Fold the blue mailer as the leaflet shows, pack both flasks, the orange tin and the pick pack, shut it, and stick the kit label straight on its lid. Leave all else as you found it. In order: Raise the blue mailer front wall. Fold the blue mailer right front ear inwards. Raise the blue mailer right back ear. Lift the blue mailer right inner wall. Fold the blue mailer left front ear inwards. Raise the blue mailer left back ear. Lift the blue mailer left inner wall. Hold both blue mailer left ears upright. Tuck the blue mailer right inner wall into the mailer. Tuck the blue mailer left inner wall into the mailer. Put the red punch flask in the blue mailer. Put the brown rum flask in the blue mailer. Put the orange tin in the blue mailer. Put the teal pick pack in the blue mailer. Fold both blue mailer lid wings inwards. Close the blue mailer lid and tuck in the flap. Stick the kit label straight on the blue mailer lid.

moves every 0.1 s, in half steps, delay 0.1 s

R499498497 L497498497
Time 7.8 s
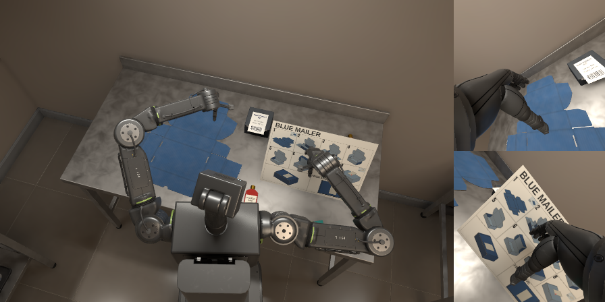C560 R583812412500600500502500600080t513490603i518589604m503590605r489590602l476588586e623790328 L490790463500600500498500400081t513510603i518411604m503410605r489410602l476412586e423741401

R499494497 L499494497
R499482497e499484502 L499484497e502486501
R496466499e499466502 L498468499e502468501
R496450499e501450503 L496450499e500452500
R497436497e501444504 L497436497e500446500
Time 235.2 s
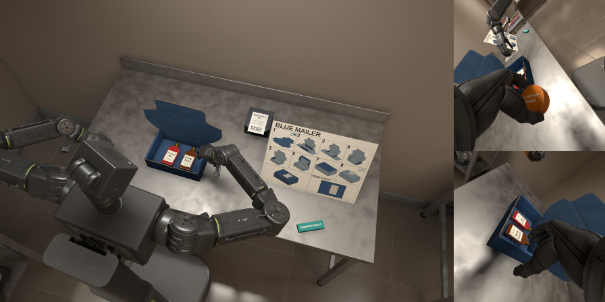C560 R487830421502599515416494553063t512501605i518577605m503577606r489577602l477578591e542781339 L380819427500600500400500510052t513494605i518429605m504430605r489436602l477434592e301751390

R627490410493530502500e533432376 L601518520501510498500
R627490408493532502500e520430380 L601518520501510498500
R628492411493532502500 L601518520500510500500
R630494413493532502500 L601518522502508501500
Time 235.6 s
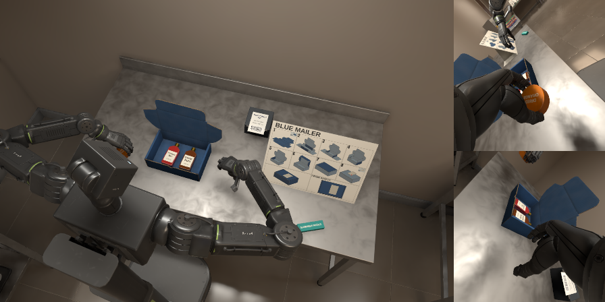C560 R509829406504599511427495568063t512501605i518577605m503577606r489577602l477578591e546769318 L397823431500600499401500516052t513494605i518429605m504430605r489436602l477434592e310765405

R631498416493530502500 L600520524502508501500
R633502421495530502500 L600522524503510499500
R634508423495530502500 L599522527503510499500
R635512428495530502500 L595526531501510498500t502477497m500509498e589546558
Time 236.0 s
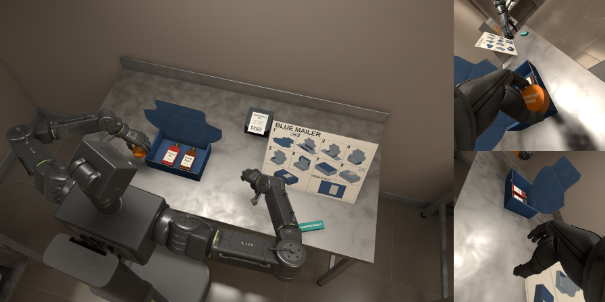C560 R532829393503600507440496580063t512501605i518577605m503577606r489577602l477578591e545759303 L414826436500600500402500521052t513494605i518429605m504430605r489436602l477434592e323776417

R636516430495530502500 L591530535500510500500
R637520433495532502500 L587536540502512501500
R637522435495532502500 L582536543503512499500
R637522435495532502500 L569534538503510499500
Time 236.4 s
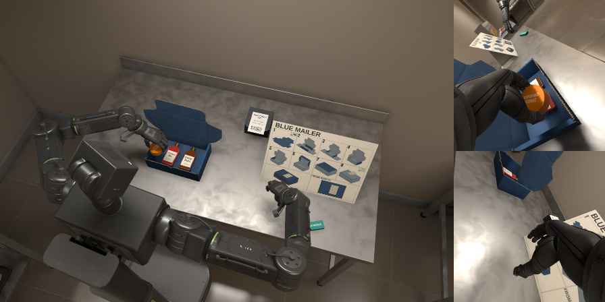C560 R555832382502600504456497590063t512501605i518577605m503577606r489577602l477578591e544755298 L430832443500600499404500528052t514494605i518429605m503430605r489436602l477434592e339783426

R637520435496530501500 L555526531503508499500
R637520435496530501500 L532516518
R631522437496530501500
R614518446497526501500
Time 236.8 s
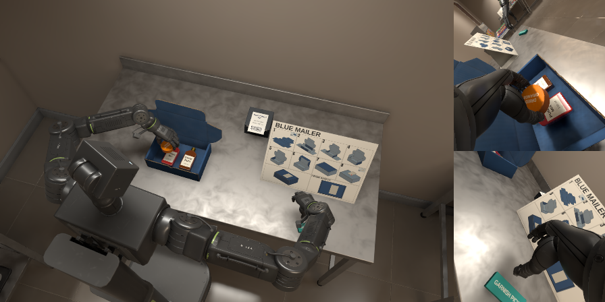C560 R579836371501600501473499596063t512501605i518577605m503577606r489577602l477578591e544758300 L438836447500600500405500531052t514494605i518429605m503430605r489436602l477434592e348786428

R589514456497522501500
R555508473
hold
hold
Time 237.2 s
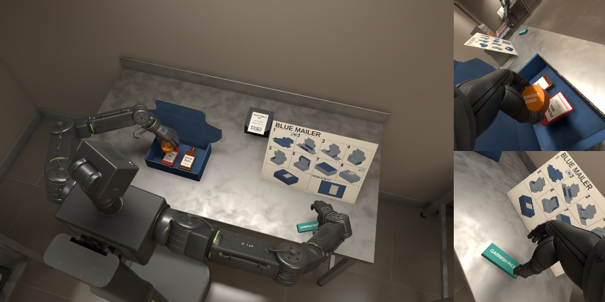C560 R592838365500600501482499598063t512501605i518577605m503577606r489577602l477578591e545761303 L438836447500600500405500531052t514494605i518429605m503430605r489436602l477434592e348786428

hold
hold
hold
hold
R494498500
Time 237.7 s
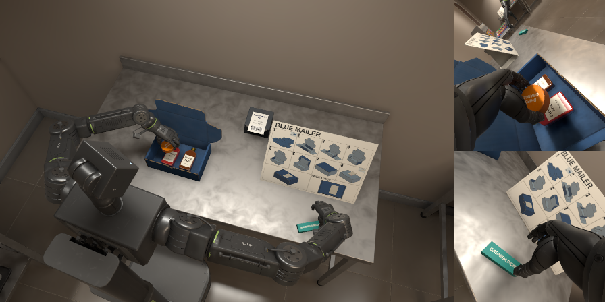C560 R592838365500600500482500598063t512501605i518577605m503577606r489577602l477578591e545762303 L437836447500600500405500531052t514494605i518429605m503430605r489436602l477434592e348786428

hold
hold
hold
L494518500
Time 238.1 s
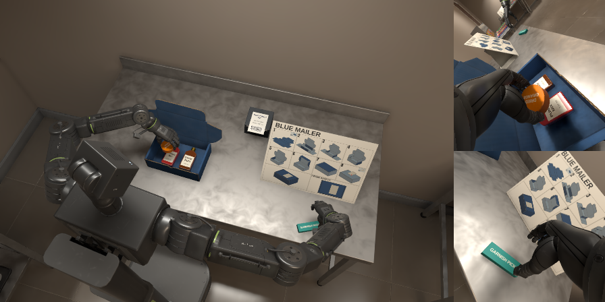C560 R591838365500600500482500598063t512501605i518577605m503577606r489577602l477578591e545761303 L437836447500600500405500531052t514494605i518429605m503430605r489436602l477434592e348786428

L492538499t500477497
L492564499
L494576500
L496572499
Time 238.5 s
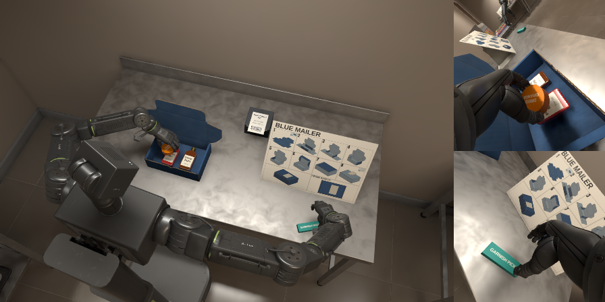C560 R591838366500600500482500598063t512501605i518577605m503577606r489577602l477578591e545761303 L437845447500600500405500531052t513494605i518429605m503430605r489436602l477434592e349789427

L498558499
L498540499
R496498499 L498526499
L496514499
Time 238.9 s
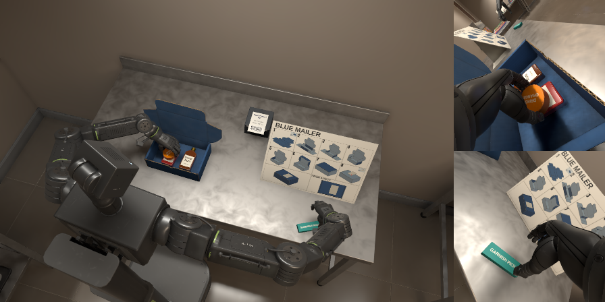C560 R591838366500600500482500598063t512501605i518577605m503577606r489577602l477578591e545761303 L437853447500600500405500531052t513494605i518429605m503430605r489436602l477434592e350793425

hold
hold
hold
R495514496500502500500t500502500i500497500m500498500r500497500l500498501
R493534495t500504500i500496500m500496500r500496500l500496501
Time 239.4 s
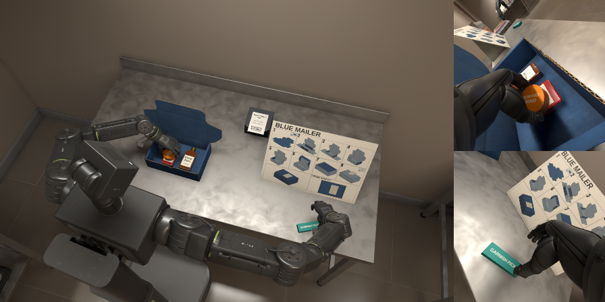C560 R591838366500600500482500598062t512502605i518577605m503577606r489577602l477578591e545761303 L437854447500600500405500531052t513494605i518429605m503430605r489436602l477434592e350793425

R492558493500504500500l500497501
R490570492500506500500t500505500i500497500m500499499
R492570493t501516499i500492500m500496499
R493562495t500502500i500499500m500499500
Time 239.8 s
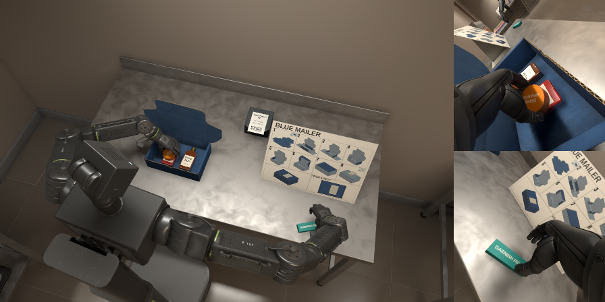C560 R590848365500600500485500599053t513507605i518572605m503573605r489574602l477575592e545766306 L437854447500600500405500531052t513494605i518429605m503430605r489436602l477434592e350793425

R495552496t500496500i500502500
R494546498i500504500
R496536499
R498528499
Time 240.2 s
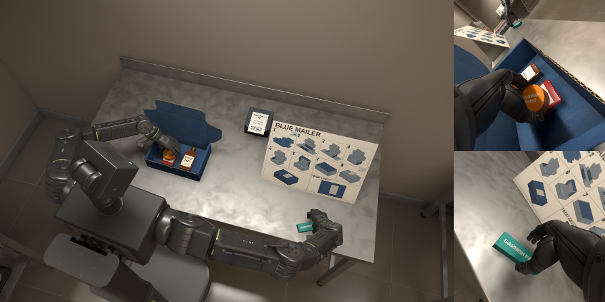C560 R590858364500600500486500599052t513507605i518572605m503572605r489574602l477575592e545772309 L437854447500600500405500531052t513494605i518429605m503430605r489436602l477434592e350793425

R498516499
hold
hold
hold
